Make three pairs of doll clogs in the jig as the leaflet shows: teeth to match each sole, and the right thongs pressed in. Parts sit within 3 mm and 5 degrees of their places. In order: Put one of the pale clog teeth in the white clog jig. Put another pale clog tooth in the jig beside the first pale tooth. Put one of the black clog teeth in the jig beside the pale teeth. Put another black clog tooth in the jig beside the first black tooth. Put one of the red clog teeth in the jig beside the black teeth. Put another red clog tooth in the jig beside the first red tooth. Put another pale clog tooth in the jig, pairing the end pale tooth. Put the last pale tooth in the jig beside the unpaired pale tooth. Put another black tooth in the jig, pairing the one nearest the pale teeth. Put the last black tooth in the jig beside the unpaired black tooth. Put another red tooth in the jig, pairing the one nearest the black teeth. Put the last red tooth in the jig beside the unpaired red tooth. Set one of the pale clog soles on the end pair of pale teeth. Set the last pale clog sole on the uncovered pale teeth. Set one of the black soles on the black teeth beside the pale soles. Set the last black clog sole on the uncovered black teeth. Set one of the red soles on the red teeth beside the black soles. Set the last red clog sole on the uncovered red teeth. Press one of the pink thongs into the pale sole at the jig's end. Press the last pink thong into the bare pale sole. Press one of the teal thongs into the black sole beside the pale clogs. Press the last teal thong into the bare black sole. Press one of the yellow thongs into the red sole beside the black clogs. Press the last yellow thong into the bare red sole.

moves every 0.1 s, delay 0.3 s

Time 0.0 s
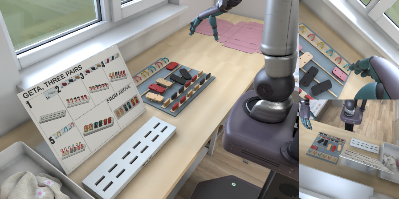C538 R560617513500600500415500552096t515488623i521606624m504606625r487607622l472604602e585526423

hold
B500495500
B499482500
R501500501 B497465500
B496453500
B496452500
B497461500
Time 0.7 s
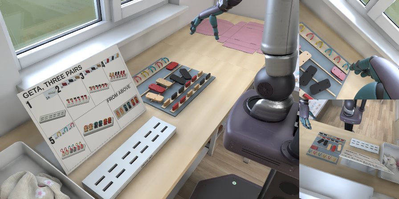C538 R564616517500600500415500552096t515488623i521606624m504606625r487607622l472604602e589526428

B498478500
hold
hold
hold
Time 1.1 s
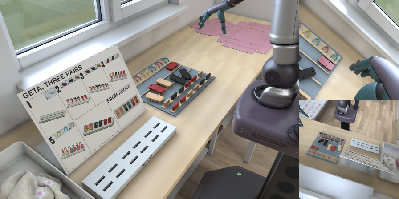C538 R574617532500600500415500552096t515488623i521606624m504606625r487607622l472604602e597526440

hold
hold
hold
hold
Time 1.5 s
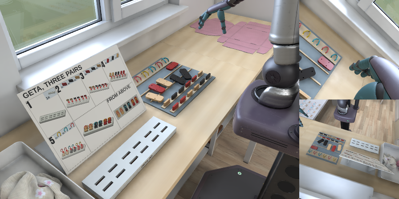C538 R573617531500600500415500552096t515488623i521606624m504606625r487607622l472604602e598526441

hold
R501498499
R501495500e500495500
R501489500e500489500
R500483500e499482501
R500477499e500477500
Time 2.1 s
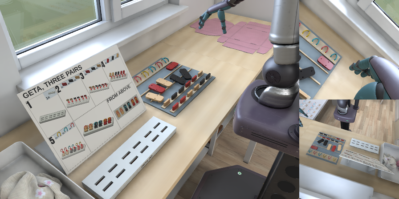C538 R574617531500600500415500552096t515488623i521606624m504606625r487607622l472604602e598526441

R500471499e501474499
R501467499e502472497
R501467500e501472498
R501469500e501472499
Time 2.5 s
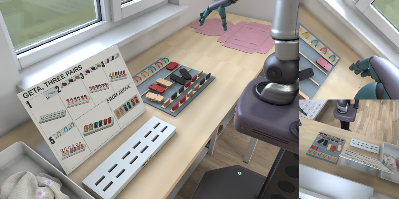C538 R574612531500600500415500552096t515488623i521606624m504606625r487607622l472604602e598521441

R501471500e500472500
R501472499e500472500
R501471499e500472500
R500471499e500472499
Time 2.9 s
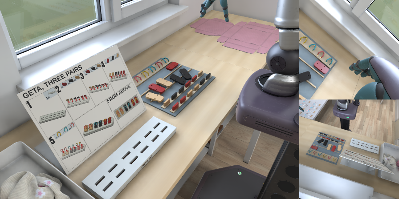C538 R574600531500600500415500552096t515488623i521606624m504606625r487607622l472604602e599510440

R500472499e500472500
R500472500e500472500
R501473500e500472501
R501472500e500472500
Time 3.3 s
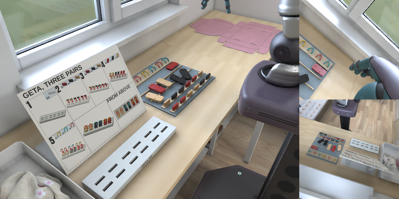C538 R574592531500600500415500552096t515488623i521606624m504606625r487607622l472604602e599503440

R501472499e500472500
R501472499e500472500
R501472499e500472500
R501473500e499472500
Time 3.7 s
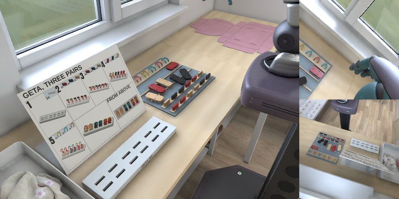C538 R574582531500600500415500552096t515488623i521606624m504606625r487607622l472604602e599492440

R500472500e499472500
R500472499e500472500
R500471499e500472500
R501471499e500472500
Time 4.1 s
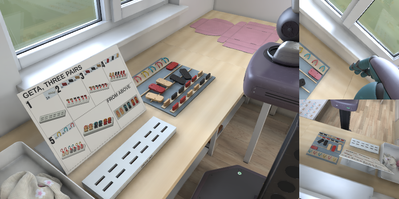C538 R574573531500600500415500552096t515488623i521606624m504606625r487607622l472604602e599483440

R501473500e499472501
R501477500e498473503
R501483500e498478503
R501490499e499486502
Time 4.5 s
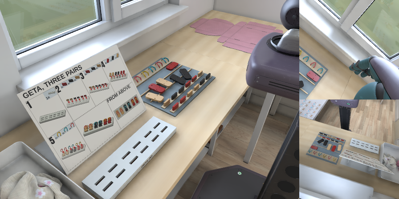C538 R574565531500600500415500552096t515488623i521606624m504606625r487607622l472604602e599476440

hold
hold
hold
hold
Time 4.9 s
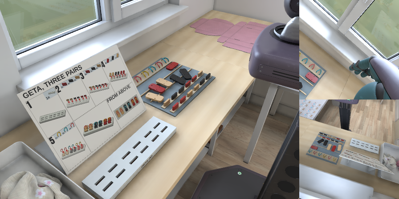C538 R574559531500600500415500552096t515488623i521606624m504606625r487607622l472604602e598468441

Rr500498500
Ri501500500m501500500r500475500l501490505
Ri502500500m502500500r501445484l504460505
Rr502440459l507437484
Ri502500500r502460446l506447458
Rl502474457
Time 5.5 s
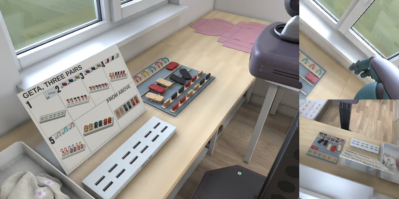C538 R574558531500600500415500552096t515488623i521606624m504606625r487601622l472603603e598468441

Rl501496471
Rl500501489
R500501498t500506501i500491501m500493500r501500498
R496509493t500512501i500485501m500488500
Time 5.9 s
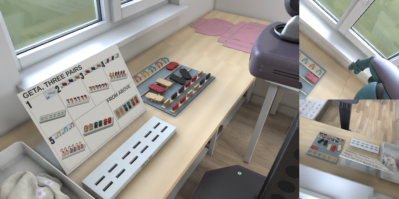C538 R574558531500600500415500552096t515488623i524605624m506606625r490540569l478538567e598468441

R490519486t500513501i500486501m500488500l501500499
R483531477500501500500t500513500i500489500m500488500
R477540470t500512500i500489500m500488500
R474547465501502501500t500513500i500489500m500488500
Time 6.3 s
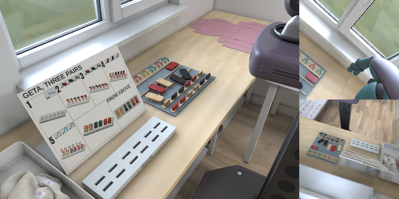C538 R573559531500600500415500552090t515493624i524597626m506600625r490540566l478539560e598468441

R472550463t500513500i500489500m500488500
R473551463t500511500i500488500m501488500
R473551463500501501500t500510500i500488500m501488500
R473552463500502501500t500509500i500488500m500488500
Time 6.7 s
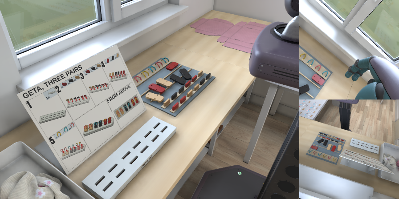C538 R566571522500600500415500553059t515509624i524582626m506585625r491540566l479539560e598467440

R473552463t500509500i500494500m500493500
R473551463t500508500i500496500m500495500
R473551463501501500500t500503500m500496500
R473551463501502501500m500499500
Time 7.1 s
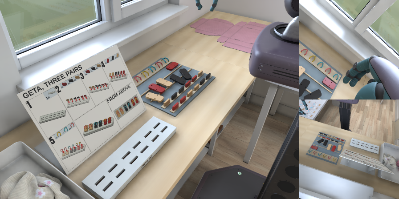C538 R556590509498600501416498555029t515523624i524566626m506569625r491540566l479539560e592469445

R472551464t500504499i499497499m500497499l500500499e432531509
R472551465501502501500t500502500i500500499m500499500l500501500
R472551466501502500500l500501500
R472551465501502501500l500500501
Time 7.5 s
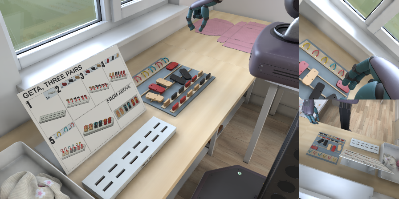C538 R546607496498600500417498556021t515528624i524564626m506565625r491540566l479539560e576476451

R472551465501502501500i500501501
R473551464501502501500
R473551464
R473550464501502501500
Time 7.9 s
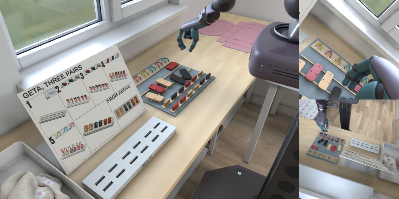C538 R537624485498600501418498557019t515530624i524564625m506564625r491540566l479539560e552491448

R473550464
R476549467
R479546471501501501500e472550469
R486540479e479544476
